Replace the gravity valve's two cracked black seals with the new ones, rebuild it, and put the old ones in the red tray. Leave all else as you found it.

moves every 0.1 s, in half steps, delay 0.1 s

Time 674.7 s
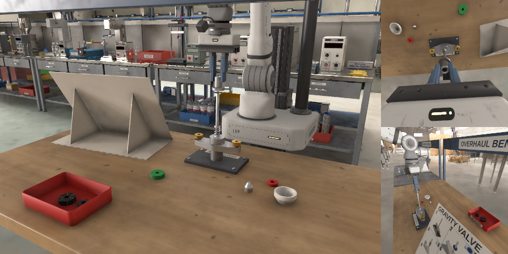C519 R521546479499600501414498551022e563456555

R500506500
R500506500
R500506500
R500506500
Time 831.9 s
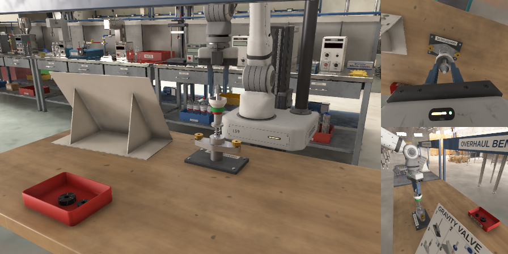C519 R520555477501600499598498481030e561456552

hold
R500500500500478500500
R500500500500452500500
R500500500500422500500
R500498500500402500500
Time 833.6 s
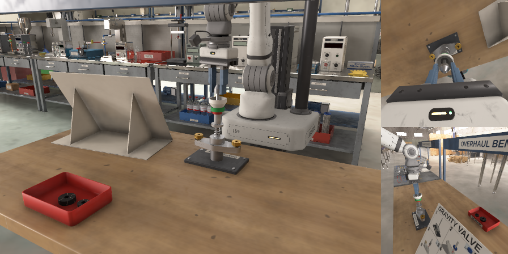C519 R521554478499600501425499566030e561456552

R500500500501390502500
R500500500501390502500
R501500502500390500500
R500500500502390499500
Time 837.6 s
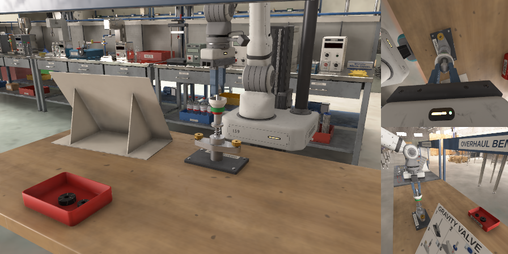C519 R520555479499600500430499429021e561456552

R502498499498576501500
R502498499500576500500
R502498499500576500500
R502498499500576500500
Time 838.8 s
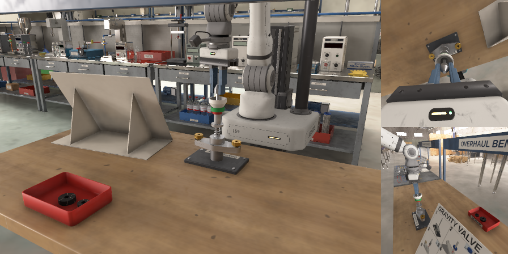C519 R521555479499600502437498578021e561456552

R499498498500576500500
R499498498498576501500
R500498500498578501500
R500498500500578500500
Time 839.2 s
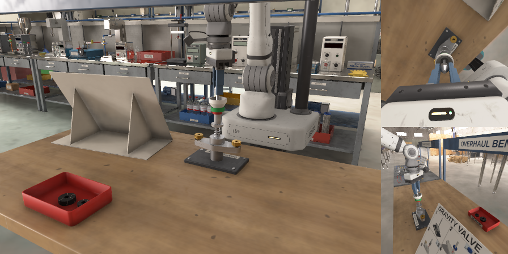C519 R521555478500600502487498599021e561456552

R500498500500576500500
R500498500500576500500
R500498500500578500500
R500498500500578500500
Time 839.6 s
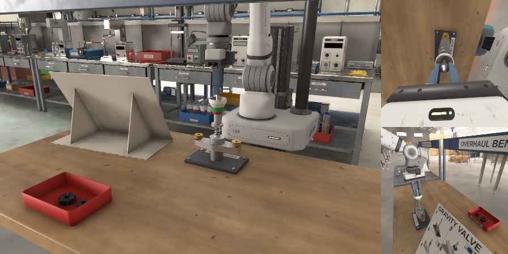C519 R521555477501600501542498591021e561456552

R500498500500576500500
R500498500500576500500
R500498500500576500500
R500498500500578500500
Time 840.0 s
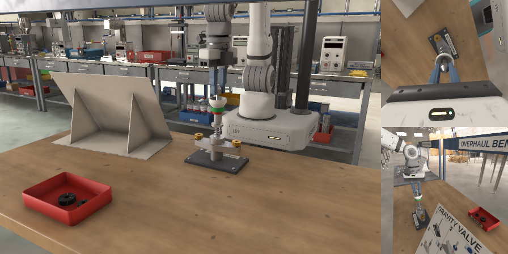C519 R521555477502600501584498555021e561456552

R500498500500578500500
R500498500500574500500
R500498500500560500500
R500498500500544500500
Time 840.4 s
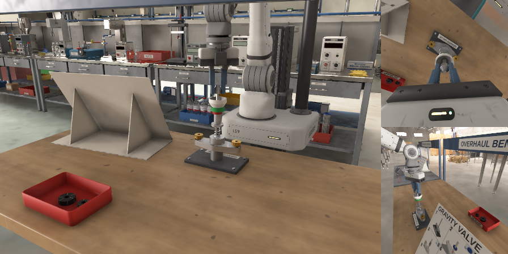C519 R520555477502600500600498503021e561456552

R500498500500524500500
hold
R500498500500502500500
hold
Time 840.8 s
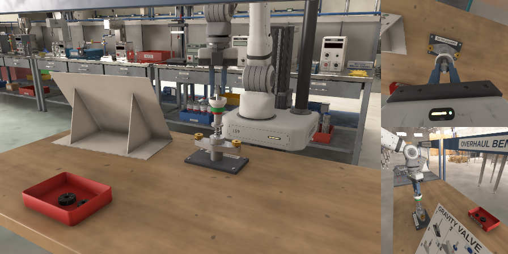C519 R520555477501600499598498482021e561456552

hold
R500498500500500500514
R500498500500500500509
hold
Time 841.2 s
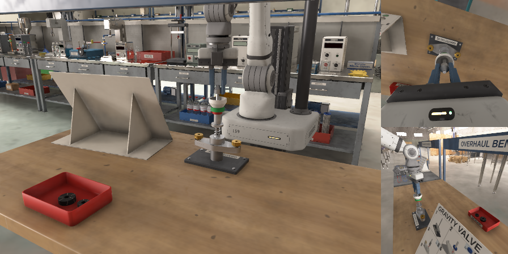C519 R520555477501600499598499481025e561456552

hold
hold
hold
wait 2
R500500500500478500500
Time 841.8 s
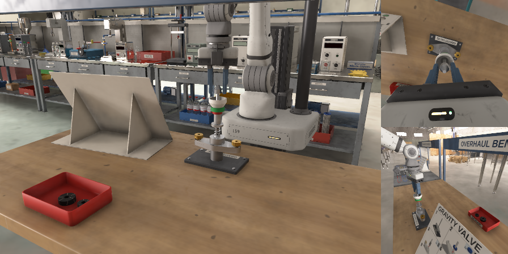C519 R520555477501600499598498481030e561456552

R500498500500452500500
R500498500500422500500
R500500500500402500500
R500500500500392500500
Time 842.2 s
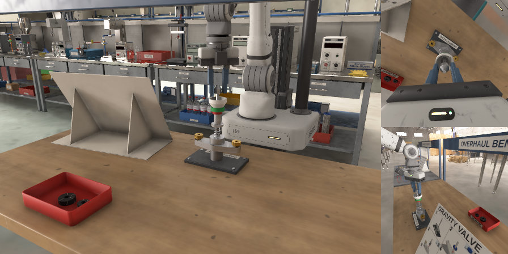C519 R520554477502600500597499522030e561456552

R501500502500390500500
R501500502500390500500
R500500500500390500500
R500500500500390500500
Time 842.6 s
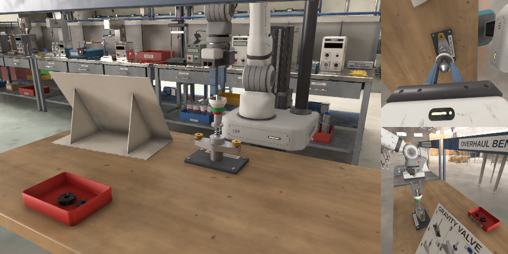C519 R521555477501600501561499580030e561456552

R500498500500390500500
R500498500500390500500
R500500500500390500500
R500500500500390500500
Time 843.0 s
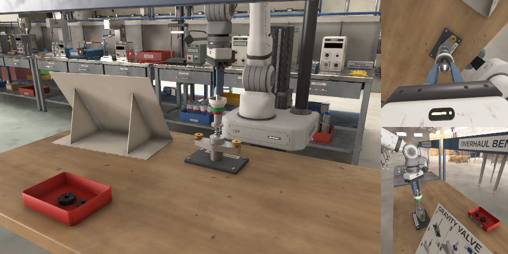C519 R521554478500600501476499597030e561456553

R500500500500390500500
R500500500500390500500
R500500500501390502500
R500500500501390502500
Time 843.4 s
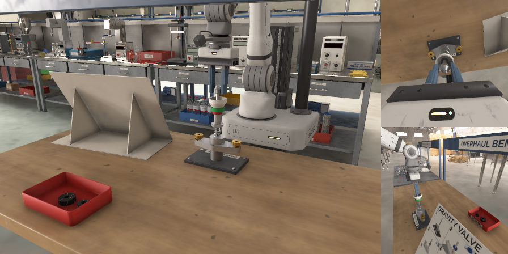C519 R521555479499600501414499550030e561456552

R500500500502390499500
R498500501502390499500
R498500501500390500500
R500498500500390500500
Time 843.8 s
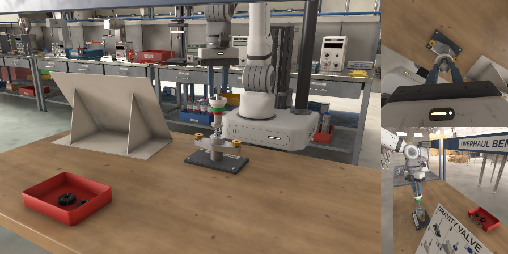C519 R520555479499600501404499473030e561456552

R500498500500390500500
R500500500500390500500
R500500500500390500500
R501500502500390500500
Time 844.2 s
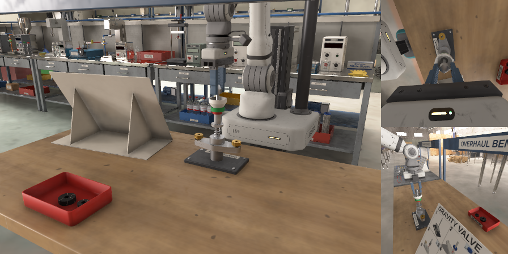C519 R519555479499600499452499412030e561456552

R500500500500390500500
R500500500500390500500
R500500500500394500500
R500500500500412500500
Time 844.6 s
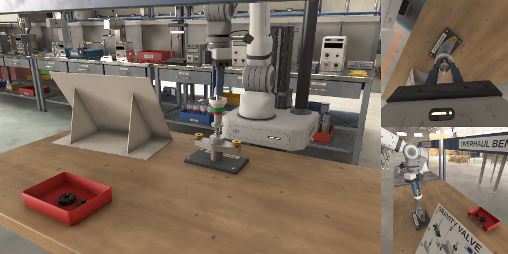C519 R519555478500600499529499404030e561456552

R500500500500436500500
R500498500500464500500
hold
hold
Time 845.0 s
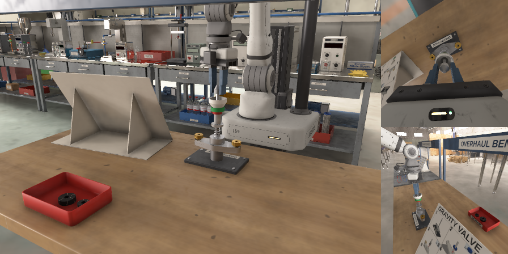C519 R519554478500600499564499423030e561456552

hold
R500500500500500500470
hold
hold
hold
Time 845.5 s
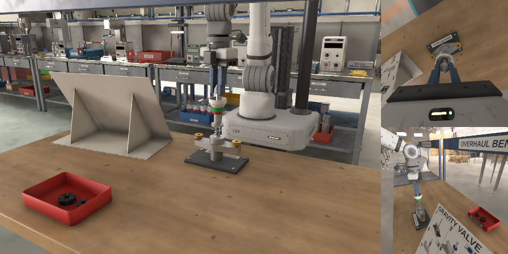C519 R519554478500600499564499423021e561456552

hold
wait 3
R500500500500510500500
R500500500500520500500
R500500500500530500500
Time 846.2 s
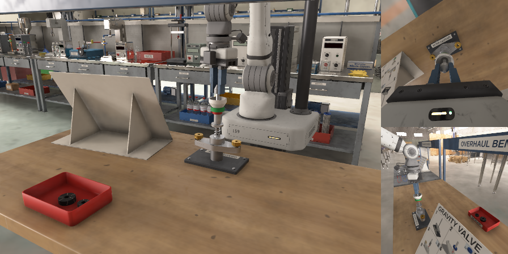C519 R519554478500600499560499420021e561456552

R500500500500538500500
R500500500500542500500
R500500500500542500500
R500500500500542500500
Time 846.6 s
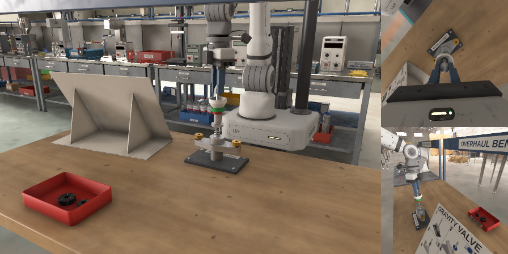C519 R519554478500600499537499407021e561456552

R500500500500542500500
R500500500500542500500
R500500500500542500500
R500500500500542500500
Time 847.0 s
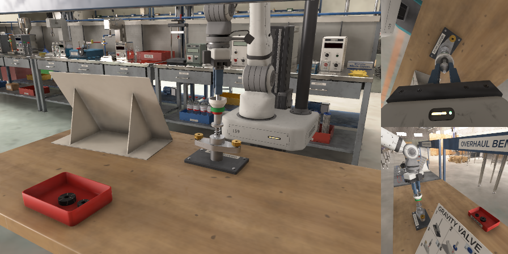C519 R519554478499600499507499400021e561456552

R500500500500542500500
R500500500500544500500
R500500500500544500500
R500500500498542501500
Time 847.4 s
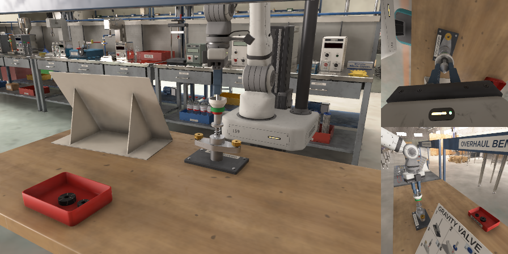C519 R519554479499600499475499403021e561456552

R500500500498542501500
R500500500500542500500
R500500500500542500500
R500500500500542500500
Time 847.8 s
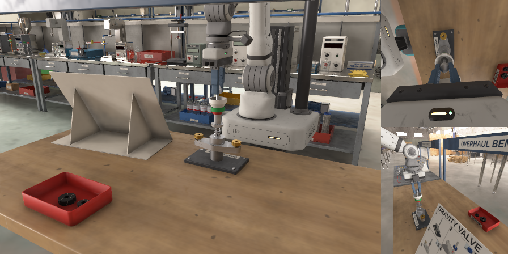C519 R519554479499600499447499415021e561456552

R500500500500542500500
R500500500500542500500
R500500500500542500500
R500500500500542500500
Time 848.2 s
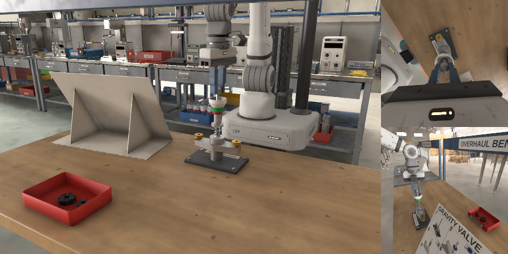C519 R520554479499600500424499435021e561456552

R500500500500542500500
R500500500500542500500
R500500500500542500500
R500500500500542500500
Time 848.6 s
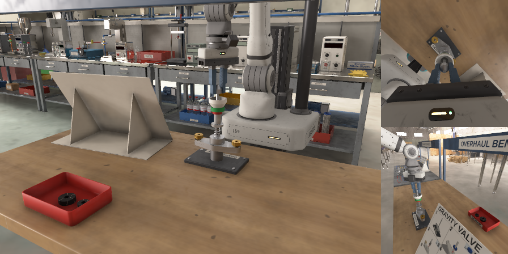C519 R520554479499600500408499461021e561456552

R500500500500542500500
R500500500500542500500
R500500500500542500500
R502500499500542500500
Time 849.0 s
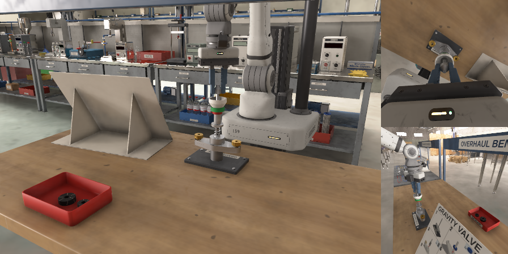C519 R520554479499600501400499491021e561456552

R502500499500542500500
R502500499498542501500
R502500499500544500500
R500500500500542500500
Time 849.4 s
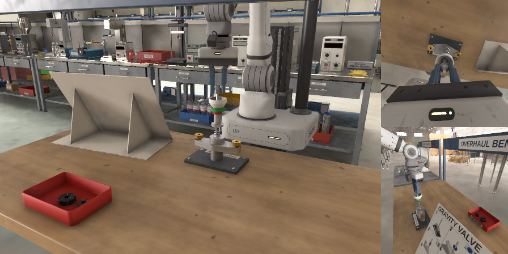C519 R521555479499600501403499522021e561456552

R500500500500542500500
R500500500500542500500
R500500500500544500500
R500500500500544500500
